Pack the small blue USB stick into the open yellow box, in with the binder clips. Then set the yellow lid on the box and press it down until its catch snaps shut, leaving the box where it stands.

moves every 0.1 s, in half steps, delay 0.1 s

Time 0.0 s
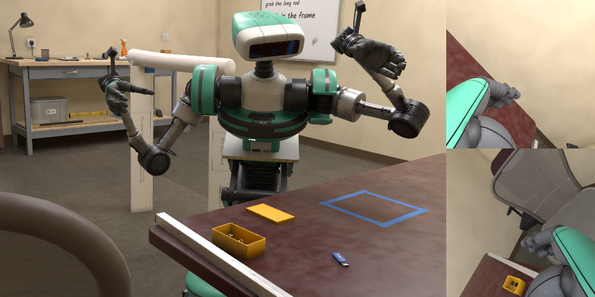C514 R442544579587512452450511414096t515488623i521606624m504606625r487607622l472604602e442610655 L592511539462515409408480535096t515512623i521394624m504394625r487393622l472396602e645558606

hold
Lm500502500
Li498500500m500519499r500511501l500502501
Li496500500m500544485r500542494l502524507
Li495500500m502555462r502564467l506554496
Lm502542456r503552448l507562468
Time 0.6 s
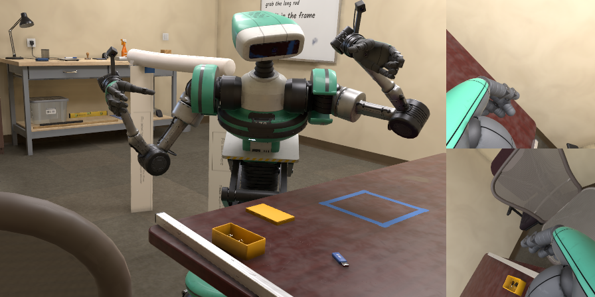C514 R442544579587512452450511414096t515488623i521606624m504606625r487607622l472604602e442610655 L592511539462515409408480535086t515512623i518395624m504427618r487422620l473410608e645558606

Li498500500m502519468l504538454
Ll502512462
Lm500501494l500500484
Li500501500m500500496r500499495l501500494
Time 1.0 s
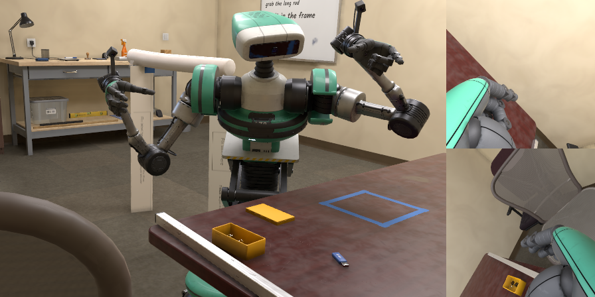C514 R442544579587512452450511414096t515488623i521606624m504606625r487607622l472604602e442610655 L592511539462515409408480535071t515512623i516395624m506457579r490461571l478461565e644558606

L498506496504506498500t500494501i499506501
L497516490509516495500t500489501i499511501m500500498
L496528479515528490500t500488501i500515501
L495538473520538486500t500487500i500514500
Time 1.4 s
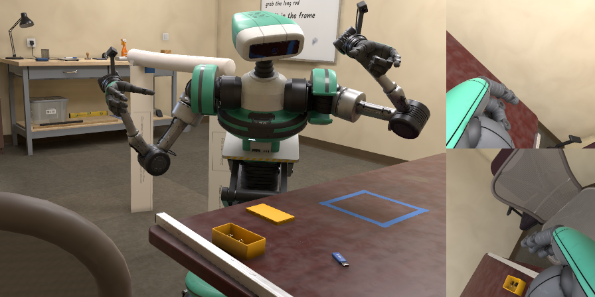C514 R442544579587512452451511414096t515488623i521606624m504606625r487607622l472604602e442610655 L592513537456519412411480540059t515504624i515404625m506457575r490460567l479461559e645559607

L493544469524544483500t500487500i500513500
L492546467522548478500t500487500i500512500
L490548467523548476500t500487500i500513500
L490550465521548476500t500488500i500511500
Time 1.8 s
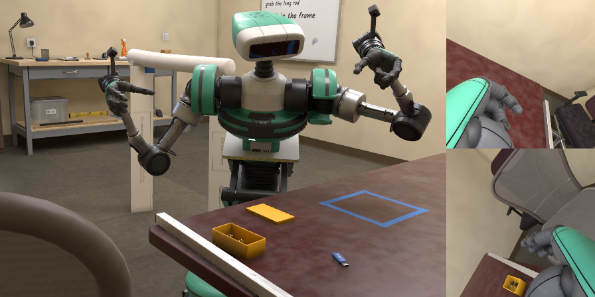C514 R442544579587512452451511414096t515488623i521606624m504606625r487607622l472604602e442610655 L589523532436539434424483563035t515489624i515421625m506457574r490460567l479461559e649562612

L488550464519548474500t500490500i500505500
L488550462517548472500t500502500
L486550464515548469500t500491498i501513497m500500499r500500498l500500499
L484550464511548469500t500499500i500502500m500499500r500500499l500500501
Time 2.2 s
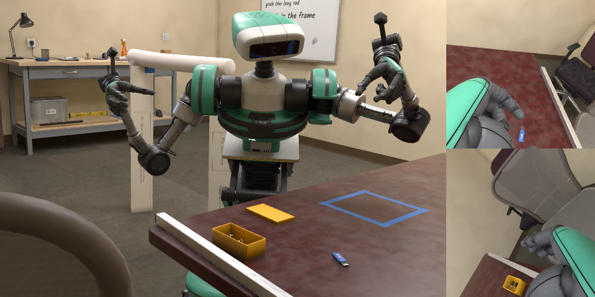C514 R442544579587512452450511414096t515488623i521606624m504606625r487607622l472604602e442610655 L586534525428559464446484583024t515481624i515428625m506457574r490460567l479461559e648563610

L482552464509548469500t500493499i500505499l500499500
R500498502 L482552464507548469500t501484497i501512497m500500498r500500498l500499498
L482552466506548466500t500501501i500497501m500500501r500500501l500500501
L480552466502546466500m500500501r500500501l500501501
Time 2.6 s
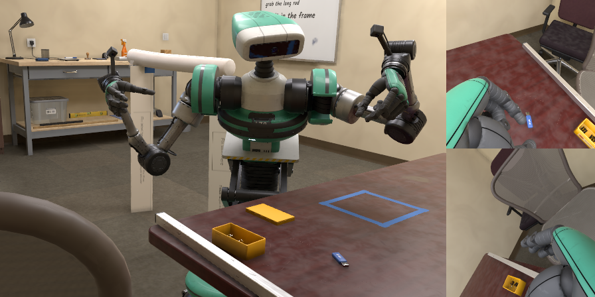C514 R442544579587512452450511414096t515488623i521606624m504606625r487607622l472604602e442610655 L583546519435576493474486596006t516469623i516440623m506456573r490460565l479460558e641562603

L480554466500546466500i499489502l500500501
L480554466496546465500t500504500
R500500500 L479552468494546465500
L479554470492546467500
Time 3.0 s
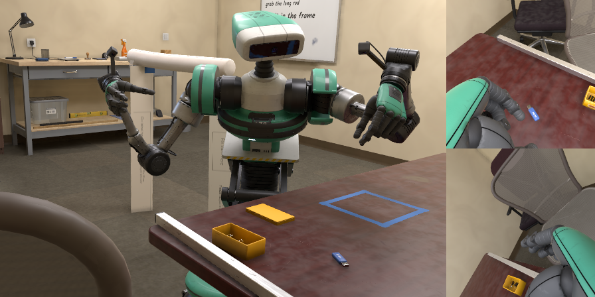C514 R442544579587512452450511414096t515488623i521606624m504606625r487607622l472604602e442610655 L580557513456589512504489599019t515477625i515429625m506456574r490460566l479461559e632560596

L479554470490546467500
L479554470485548468500
L479554470483548468500
L479556472481546470500
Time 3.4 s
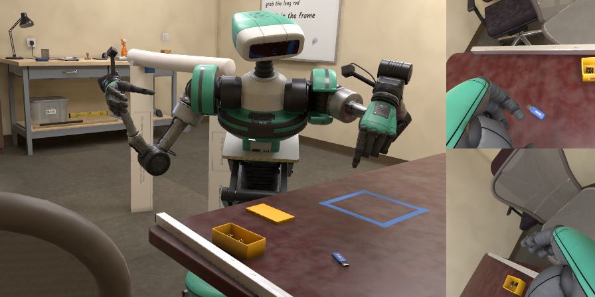C514 R442544579587512452450511414096t515488623i521606624m504606625r487607622l472604602e442610655 L577569506482597515535492593019t515477624i515429625m506456574r490460566l479461559e624559591

L479558474479546472500
L479560474477546473500
L481558474475546475500e488512497
L481558474472546477500
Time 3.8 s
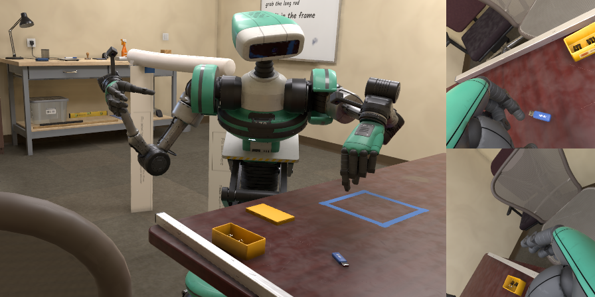C514 R442544579587512452450511414096t515488623i521606624m504606625r487607622l472604602e442610655 L574581500505600503562494578019t515477624i515429625m506456574r490460566l479461559e618560588

L483560476472546479500
L483564476470546481500
L483564474468546484500
L485566474467546486500
